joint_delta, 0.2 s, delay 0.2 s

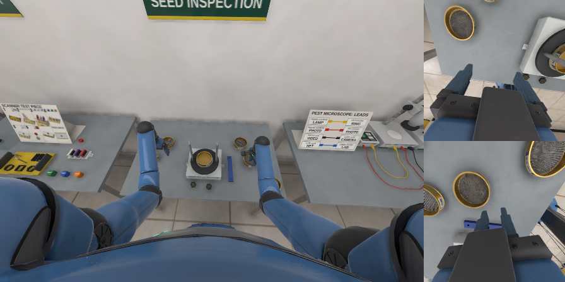R joints 3 19 71 0 -91 65, 551 -236 882, -1 0 -100, -92 -38 1, 29. L joints 17 20 89 0 -108 -17, 530 351 982, 0 0 -100, 0 -100 0, 94. Torso joints 806. Base. Camera 103 4 1722, 58 4 -81, 6 -100 0

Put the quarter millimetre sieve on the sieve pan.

R535569300500636464503 B500500500
